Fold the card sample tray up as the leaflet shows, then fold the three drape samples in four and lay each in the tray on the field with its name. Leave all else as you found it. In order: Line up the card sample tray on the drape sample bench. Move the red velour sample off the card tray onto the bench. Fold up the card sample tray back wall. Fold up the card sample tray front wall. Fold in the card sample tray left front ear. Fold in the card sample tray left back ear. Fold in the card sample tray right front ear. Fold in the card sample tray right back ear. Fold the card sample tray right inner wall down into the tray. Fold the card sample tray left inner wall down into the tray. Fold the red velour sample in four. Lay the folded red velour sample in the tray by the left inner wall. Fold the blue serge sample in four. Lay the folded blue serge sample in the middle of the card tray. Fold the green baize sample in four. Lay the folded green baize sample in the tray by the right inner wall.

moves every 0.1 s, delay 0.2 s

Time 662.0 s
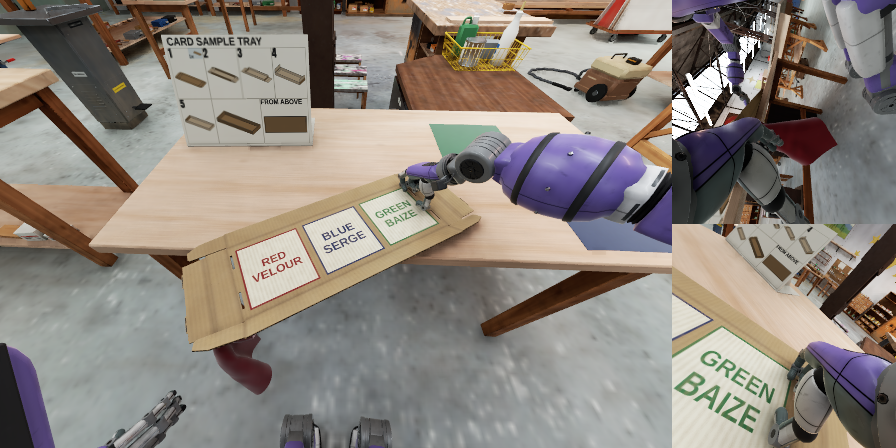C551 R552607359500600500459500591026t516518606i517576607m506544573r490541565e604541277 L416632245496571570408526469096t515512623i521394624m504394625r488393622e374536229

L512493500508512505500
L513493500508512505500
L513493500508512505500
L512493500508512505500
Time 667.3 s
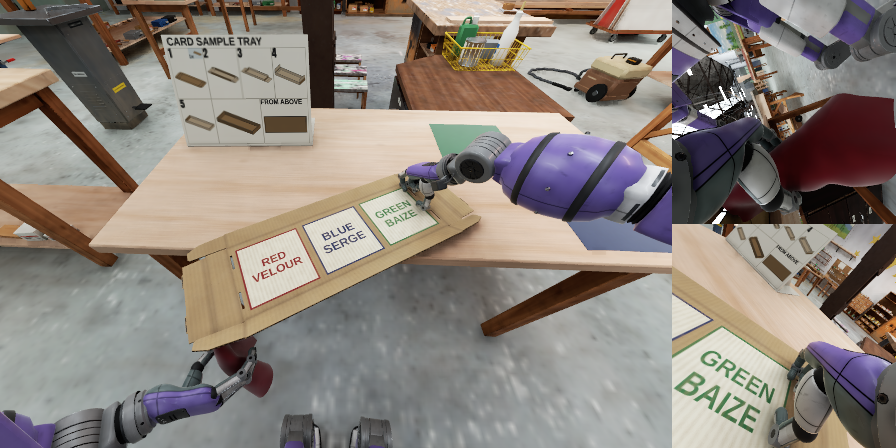C551 R552607359500600500459500591027t516518606i517576607m506544573r490541565e604541277 L449628272533533588406500535054t515485624i521416625m504418625r488411622e375545229

Lt500497500i500505500m500505500r500505500
Lt500497500i500505500m500505500r500505500
Li500505500m500504500r500505500
Lt500497500i500505500m500504500r500505500
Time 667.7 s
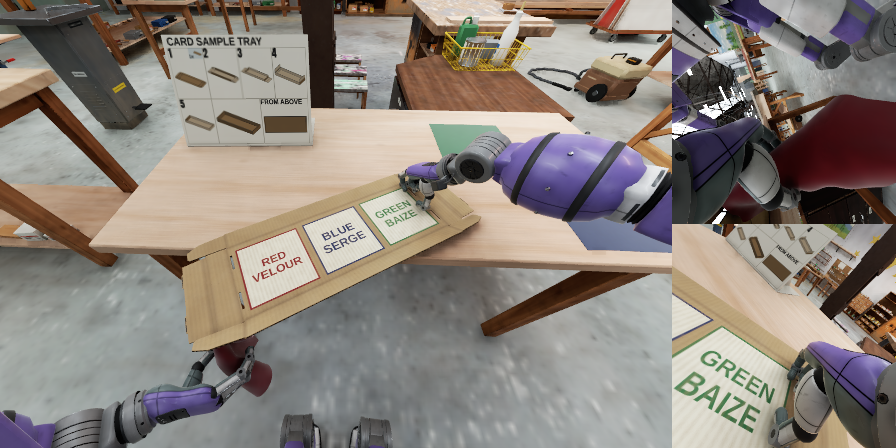C551 R552607359500600500459500591027t516518606i517576607m506544573r490541565e604541277 L449628272533533588406500535044t515482624i521422625m504424625r487416622e375545229

Lt500497500i500505500m500504500r500505500
Lt500497500i500505500m500504500r500505500
Lt500497500i500505500m500504500r500505500
Lt500497500i500505500m500504500r500506500
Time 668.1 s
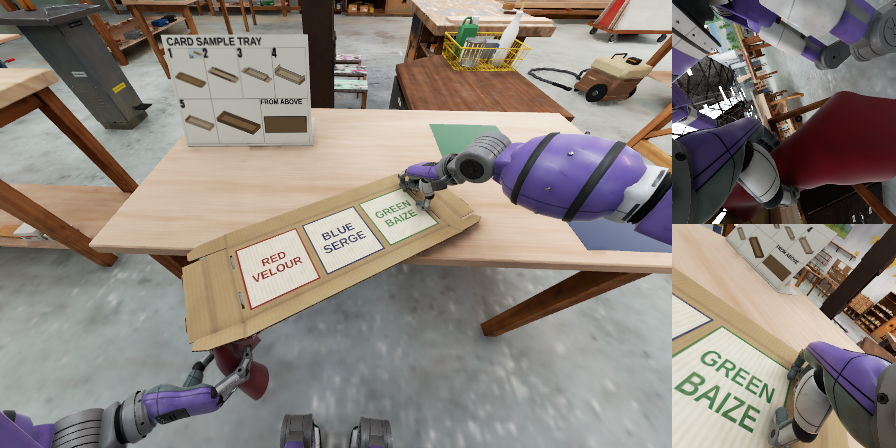C551 R552607359500600500459500591027t516518606i517576607m506544573r490541565e604541277 L449628272533533588406500535036t515479624i521428625m504428625r487422622e375545229

Lt500497500i500505500m500504500r500506500
Lt500496500i500506500m500504500r500506500
Li500506500m500504500r500506500
Lt499496500i500506500m500504500r500506500
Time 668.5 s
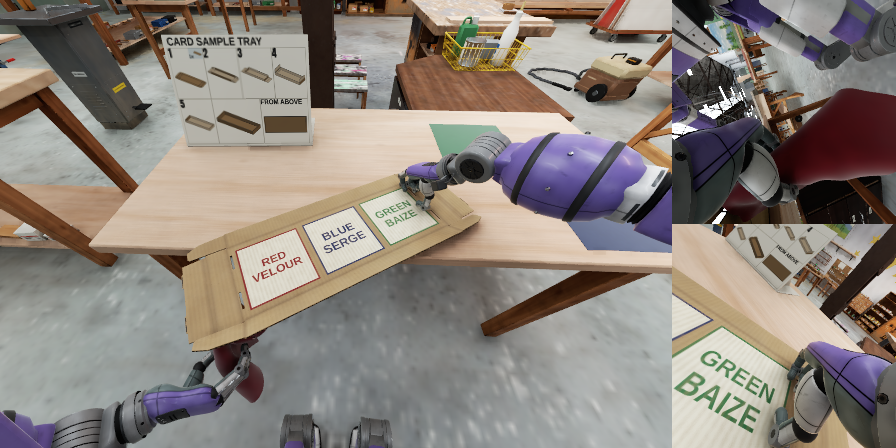C551 R552607359500600500459500591027t516518606i517576607m506544573r490541565e604541277 L449628272533533588406500535027t516476624i521434626m504434625r487429622e375545229

Lt499496500i500506500m500504500r500506500
Lt500496500i500506500m500504500r500506500
Lt500496500i500506500m500504500r500506500
Lt500496500i500506499m500505500r500506500
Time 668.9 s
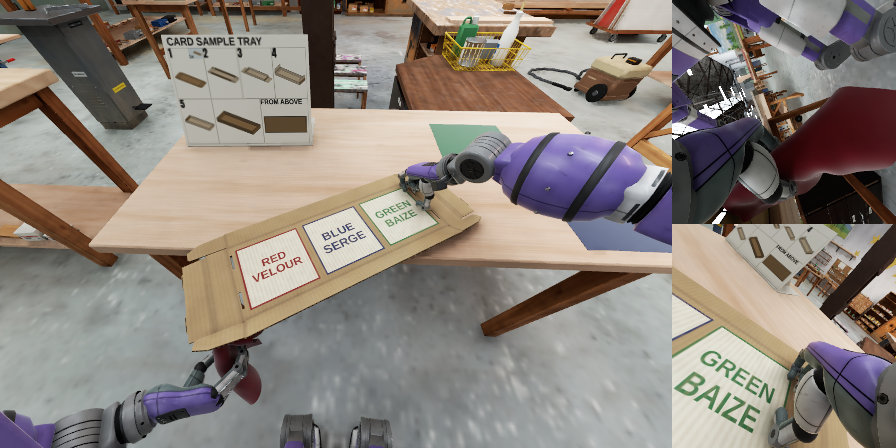C551 R552607359500600500459500591027t516518606i517576607m506544573r490541565e604541277 L449628272533533588406500535015t515471624i521443626m504439625r487438622e375545229

Lt500495500i500507499m500505500r500506499
Lt500495500m500505500r500506499
L500501500t500495500i500504499m500505500r500506500
L499503500t500495500m500505500r500505500
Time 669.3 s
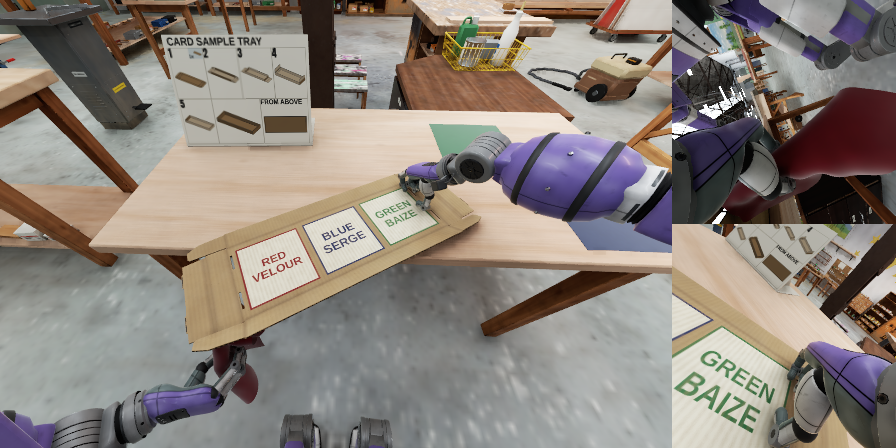C551 R552607359500600500459500591027t516518606i517576607m506544573r490541565e604541277 L449628272533533588406500535004t515466624i521450626m504445625r487445622e375545229

L499503500t500494500m500505500r500505500
L498503499t500492499m500506499
L498503499t501489497i499506498m500503498
L498503499t502477491i498514494m500507496
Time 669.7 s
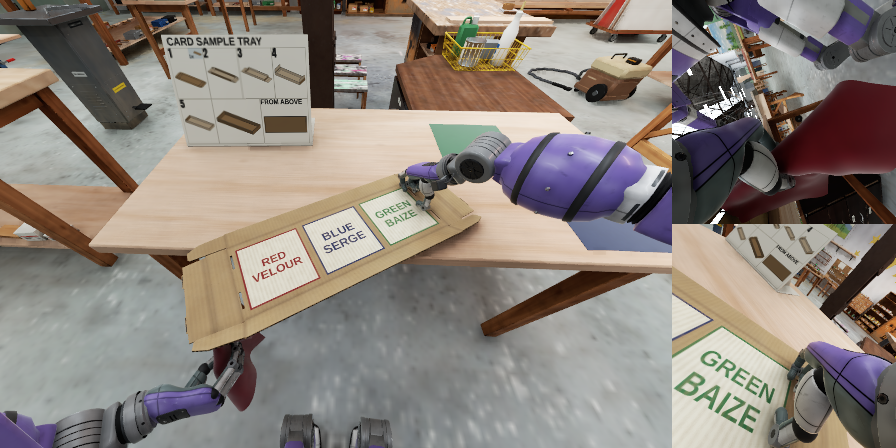C551 R552607359500600500459500591027t516518606i517576607m506544573r490541565e604541277 L449629272533533588406500535000t515464625i522450626m504449626r487451622e376546229

L499503500t504466484i497521490m501510494
L499503500t504465482i497522489e501502503
L499504499t504466483
L498503500
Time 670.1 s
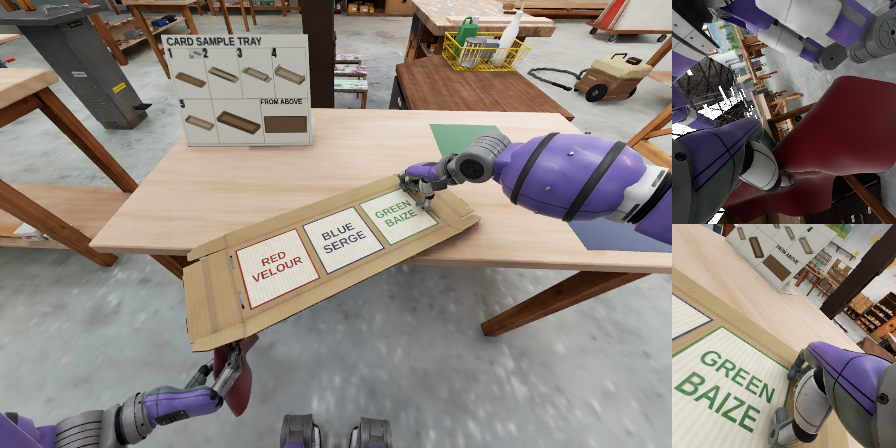C551 R552608359500600500459500591027t516518606i517576607m506544573r490541565e604541277 L448630272533533588406500535000t515461625i522450626m506451626r487453622e376547229

L499504499
L499504499
L499504499
L498503499
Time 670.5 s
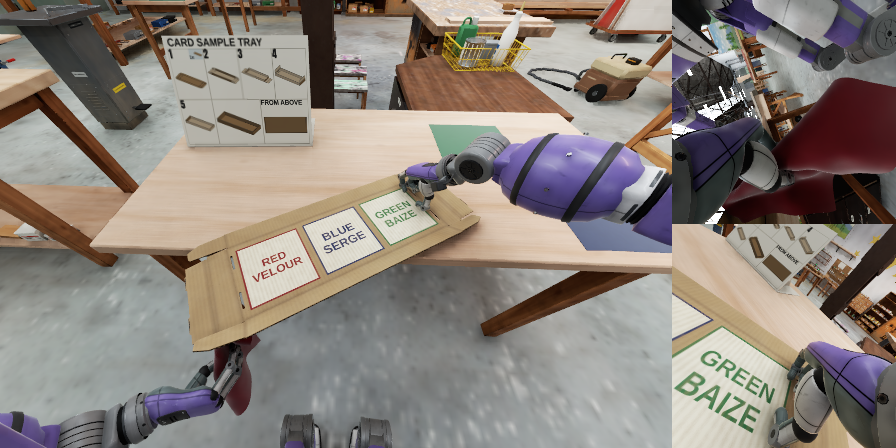C551 R552608359500600500459500591027t516518606i517576607m506544573r490541565e604541277 L447632272533533588406500535000t516461625i521450626m507450626r487453622e376548229

L498503500
L498504500
hold
hold
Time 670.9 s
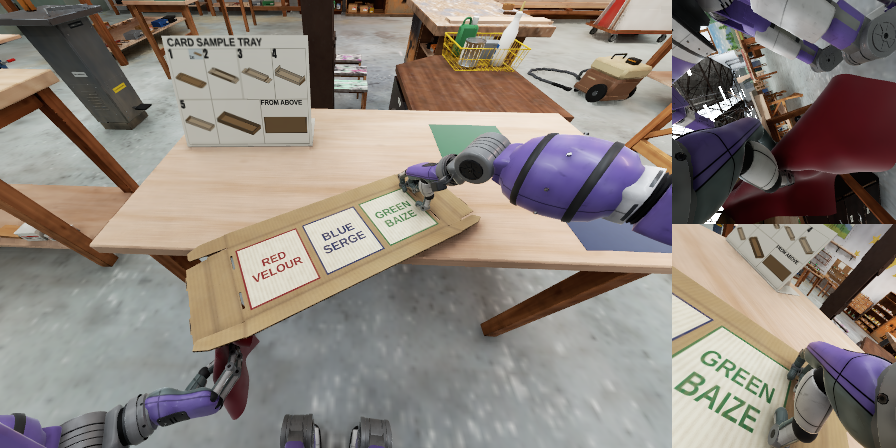C551 R552608359500600500459500591027t516518606i517576607m506544573r490541565e604541277 L447633271533533588406500535000t516461625i521450626m507450626r487453622e376548229

hold
hold
L499501499
L497501498
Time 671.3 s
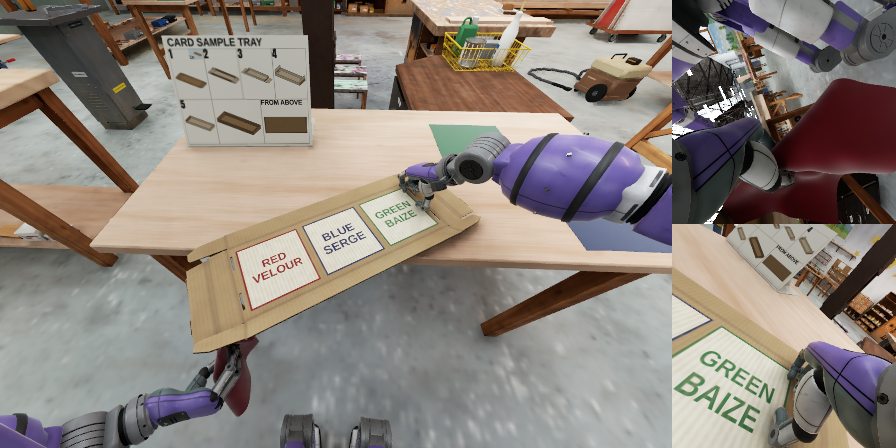C551 R552608359500600500459500591027t516518606i517576607m506544573r490541565e604541277 L446634271533533588406500535000t516461625i521450626m507450626r487453622e376549229

L496501498
L496500498
L497500498
L497500498
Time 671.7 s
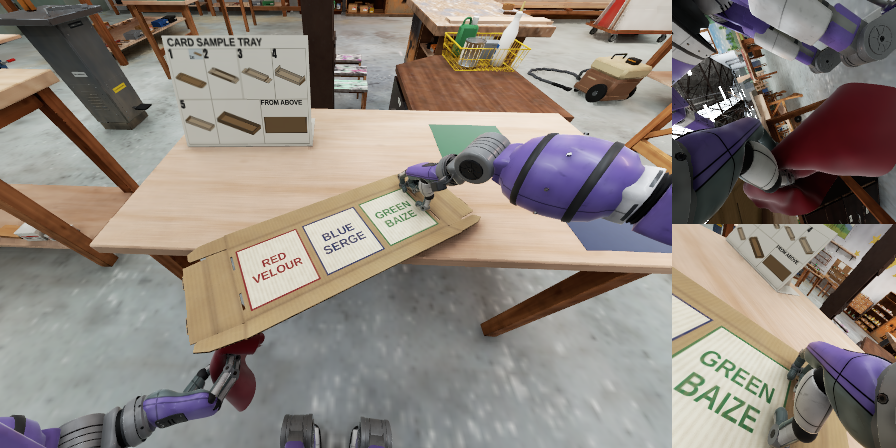C551 R552608359500600500458500591027t516518606i517576607m506544573r490541565e604541277 L445634271533533588406500535000t516461625i521450626m507450626r487453622e376549229

L497500499
L497500499
L496500499
L496500499
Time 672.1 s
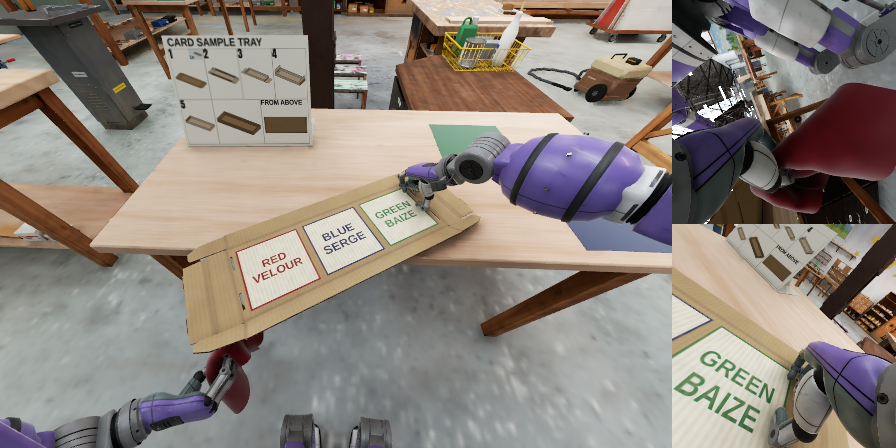C551 R552608359500600500459500591027t516518606i517576607m506544573r490541565e604541277 L444634270533533588406500535000t516461625i521450626m507450626r487453622e376548229

L496501499
L497501498
L497501498
L497500499
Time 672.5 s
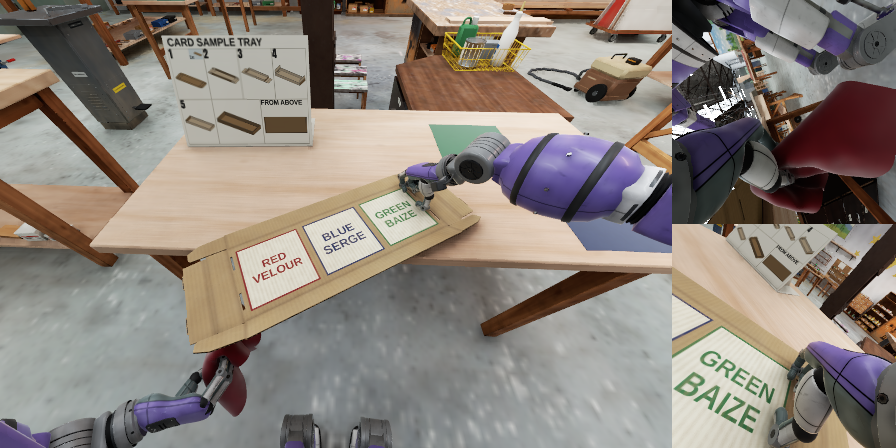C551 R552608359500600500459500591027t516518606i517576607m506544573r490541565e604541277 L442634269533533588406500535000t516461625i521450626m507450626r487453622e376547229

L497500499
L497501499
L496501498
L497500498
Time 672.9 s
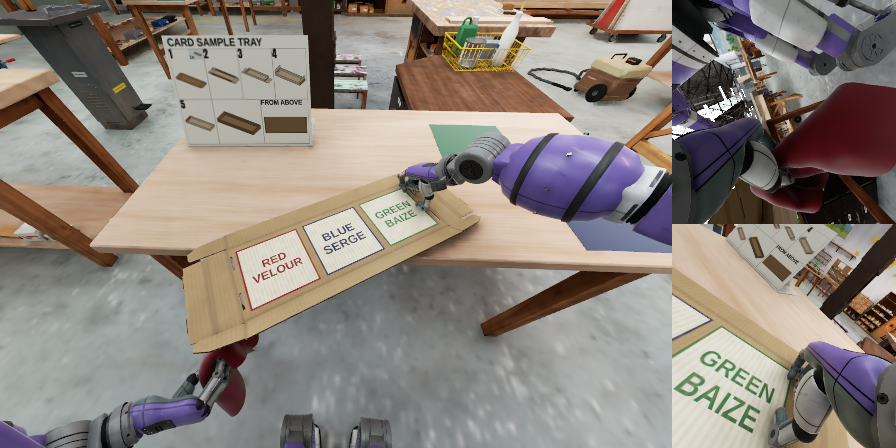C551 R552608359500600500459500591027t516518606i517576607m506544573r490541565e604541277 L441634269533533588406500535000t516461625i521450626m507450626r487453622e376547229

L498500499
hold
hold
hold
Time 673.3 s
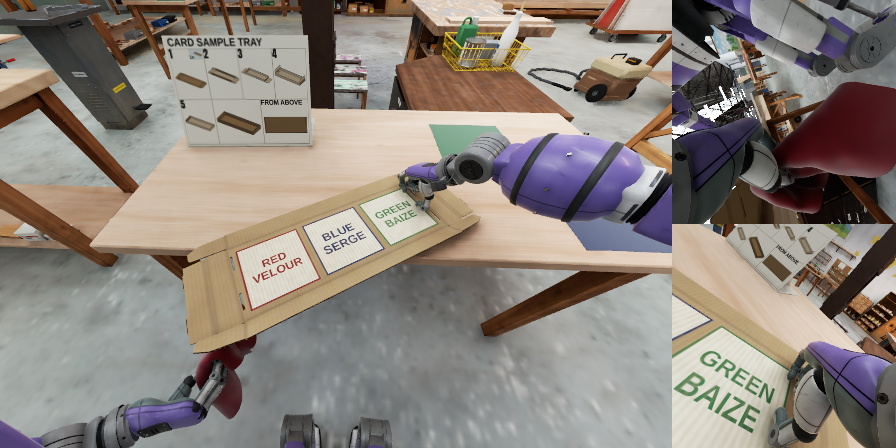C551 R552608359500600500459500591027t516518606i517576607m506544573r490541565e604541277 L440634268533533588406500535000t516461625i521450626m507450626r487453622e376547229

hold
hold
hold
hold
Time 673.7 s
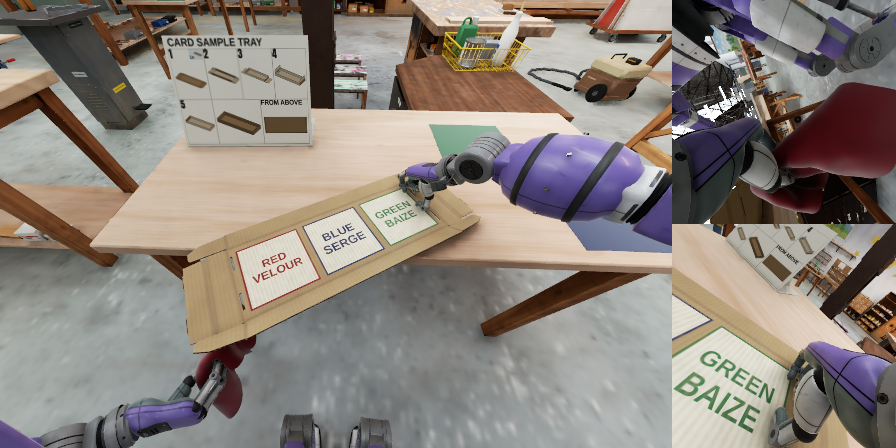C551 R552608359500600500459500591027t516518606i517576607m506544573r490541565e604541277 L440634268533533588406500535000t516461625i521450626m507450626r487453622e376547229

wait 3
L490499499
L479498499
L474498498
L475498498
L476497498
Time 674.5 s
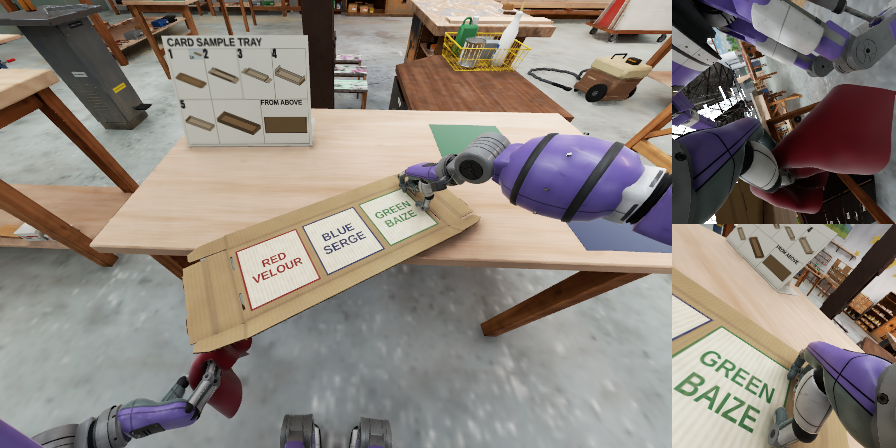C551 R552608359500600500458500591027t516518606i517576607m506544573r490541565e604541277 L434634268533533588406500535000t516461625i521450626m507450626r487453622e375544230

L475497498
L475497498
L476497498
L476497498
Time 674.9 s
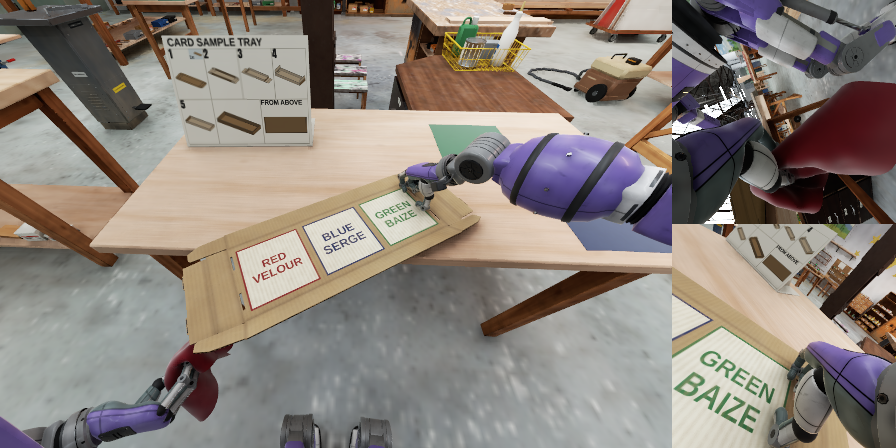C551 R552608359500600500459500591027t516518606i517576607m506544573r490541565e604541277 L425633267533533588406500535000t516461625i521450626m507450626r487453622e375542231

L475497499
L474497499
L474497498
L474497498
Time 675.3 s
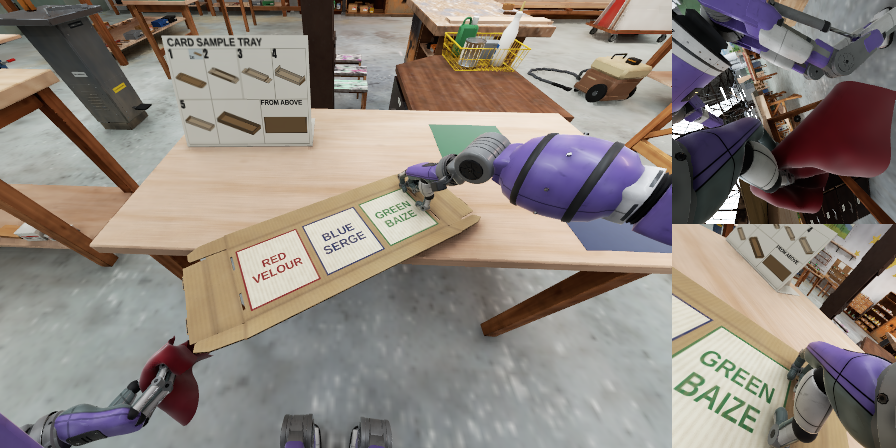C551 R552608359500600500459500591027t516518606i517576607m506544573r490541565e604541277 L414631266533533588406500535000t516461625i521450626m507450626r487453622e374539231

L475496499
L479491502500499500500
L483486504499498499500
L487482506498497498500
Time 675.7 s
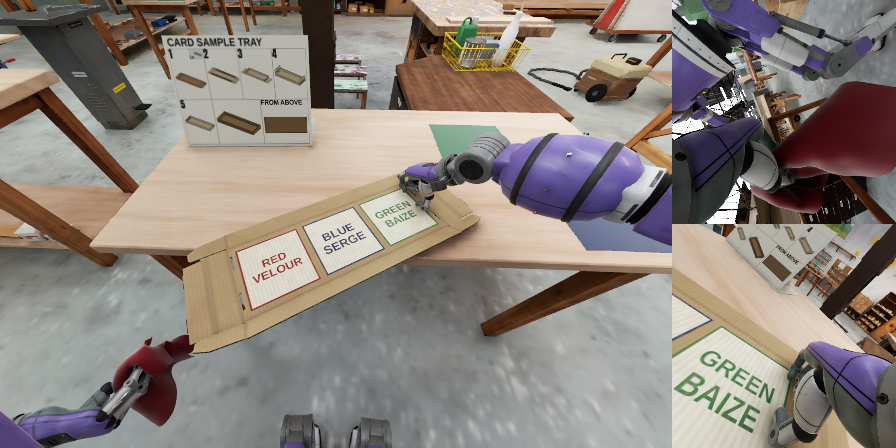C551 R552608359500600500459500591027t516518606i517576607m506544573r490541565e604541277 L403630266533533588406500535000t516461625i521450626m507450626r487453622e374538232

L489480508497496498500
L489478509497495498500
L488477509498496498500
L489478508498496498500
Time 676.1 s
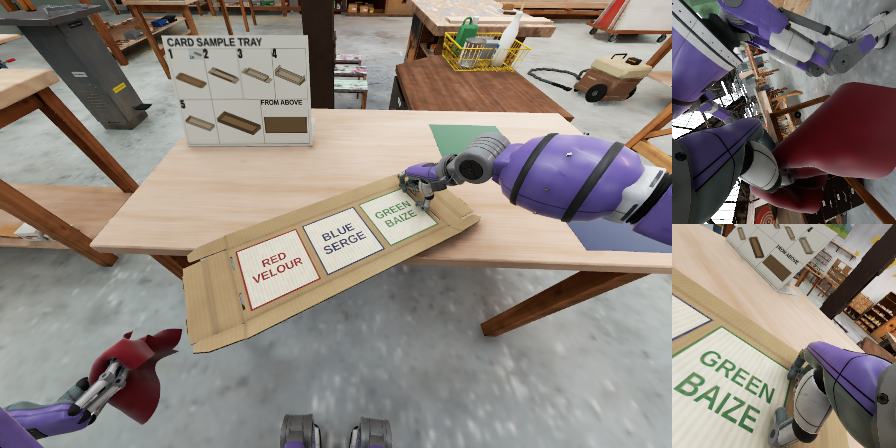C551 R552608359500600500459500591027t516518606i517576607m506544573r490541565e604541277 L398622268530536589405503531000t516461625i521450626m507450626r487453622e374530236

L489477509498496498500
L489478508498496498500
L489479508497496498500
L490479509497496498500
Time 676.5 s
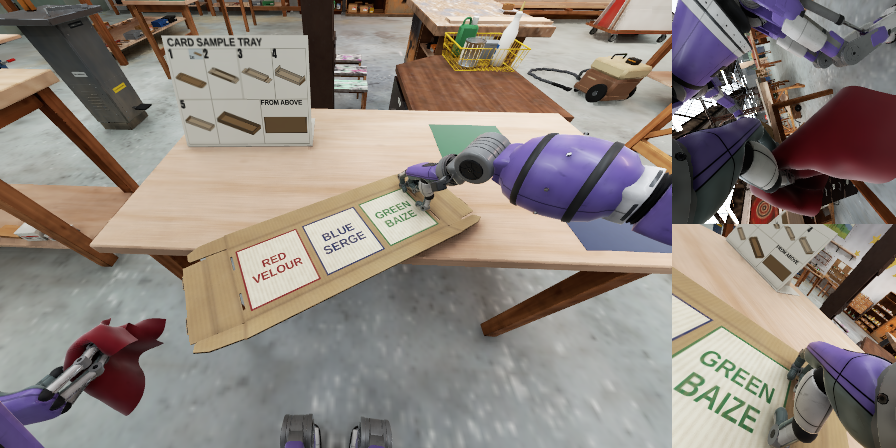C551 R552608359500600500459500591027t516518606i517576607m506544573r490541565e604541277 L393613272525538589403507525000t516461625i521450626m507450626r487453622e374522240

L491480511498496498500
L495482515498496498500
L500484519497495497500
L502484522497495497500
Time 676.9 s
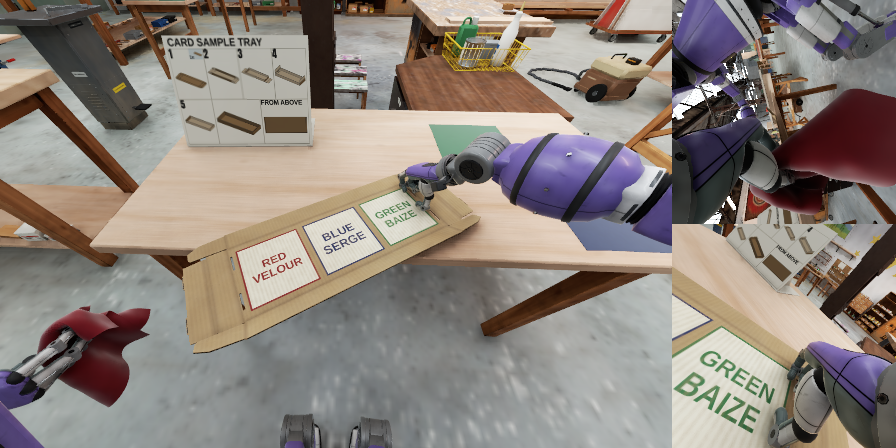C551 R552608359500600500459500591027t516518606i517576607m506544573r490541565e604541277 L388604276521541589402510519000t516461625i521450626m507450626r487453622e375514243

L502484521497495497500
L501484521497495498500
L501485522497495498500
L501485522497495497500
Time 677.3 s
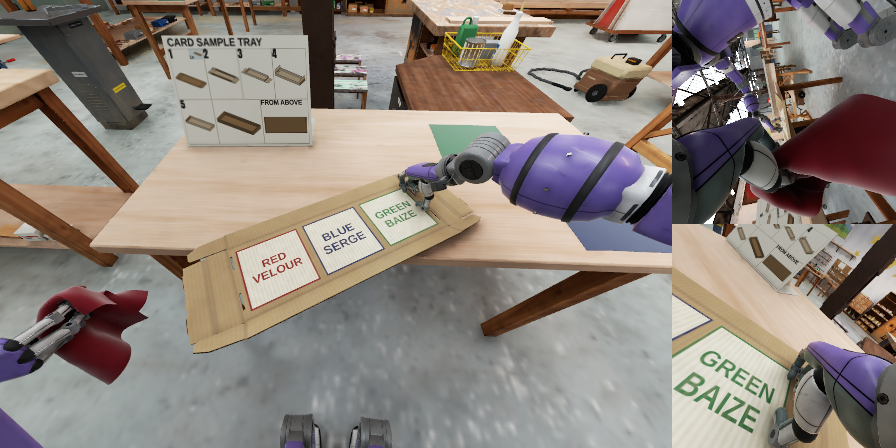C551 R552608359500600500459500591027t516518606i517576607m506544573r490541565e604541277 L389598284516544588402515511000t516461625i521449626m507450626r487453622e378507246

L501484522497495497500
L501484521497495497500
L501486520497495498500
L501491513
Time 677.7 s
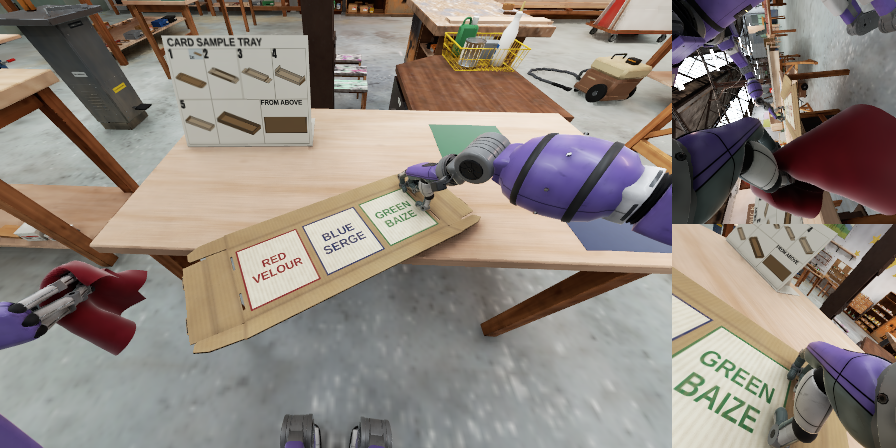C551 R552608359500600500459500591027t516518606i517576607m506544573r490541565e604541277 L389592292512547587402518504000t516461625i521449626m507450626r487453622e380502248

hold
hold
hold
hold
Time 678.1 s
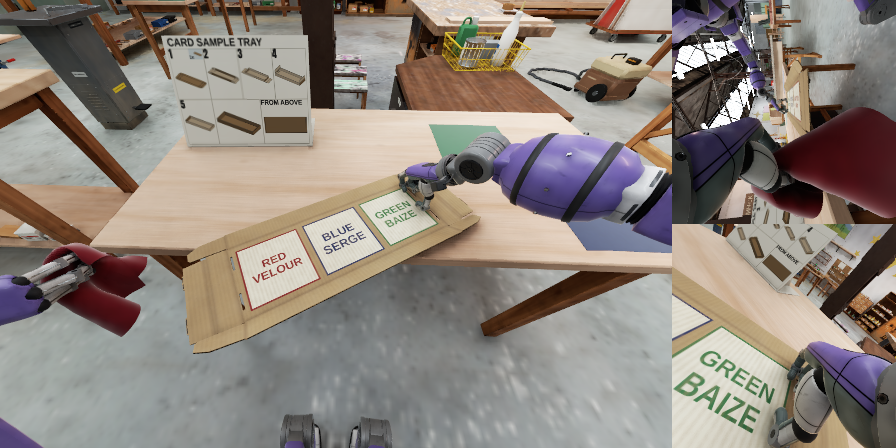C551 R552608359500600500458500591027t516518606i517576607m506544573r490541565e604541277 L389589298509550586402520499000t516461625i521449626m507450626r487453622e381498250

hold
hold
hold
hold
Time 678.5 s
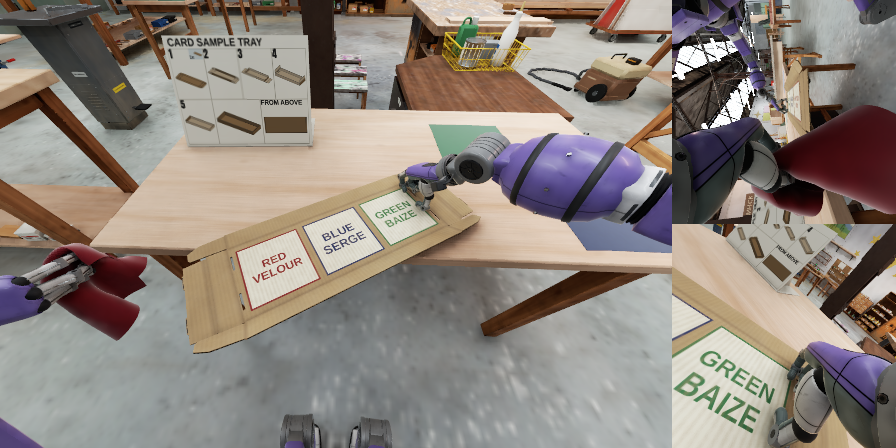C551 R552608359500600500459500591027t516518606i517576607m506544573r490541565e604541277 L389589298509550586402520499000t516461625i521449626m507450626r487453622e381498249

hold
hold
hold
hold
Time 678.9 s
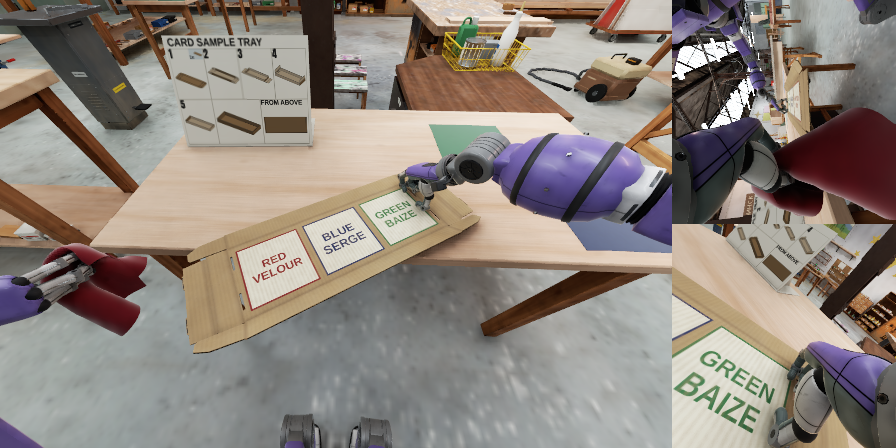C551 R552608359500600500459500591027t516518606i517576607m506544573r490541565e604541277 L389589298509550586402520499000t516461625i521449626m507450626r487453622e381498249

hold
hold
hold
hold
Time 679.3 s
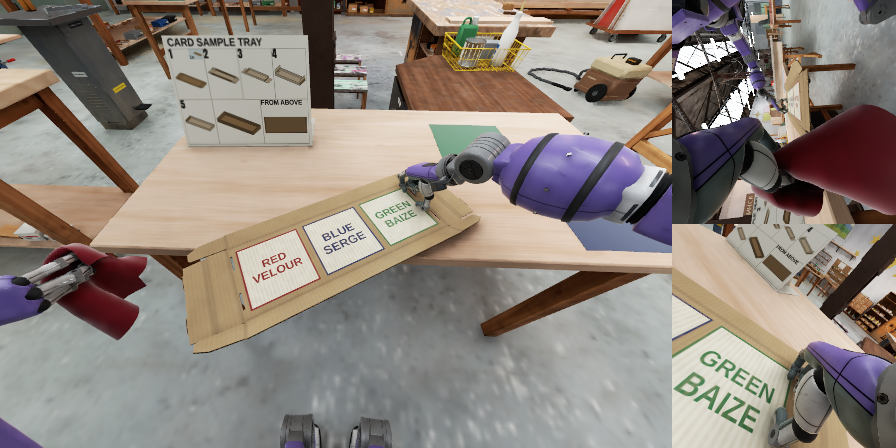C551 R552608359500600500459500591027t516518606i517576607m506544573r490541565e604541277 L389589297509550586402520499000t516461625i521449626m507450626r487453622e381498249

hold
hold
hold
hold
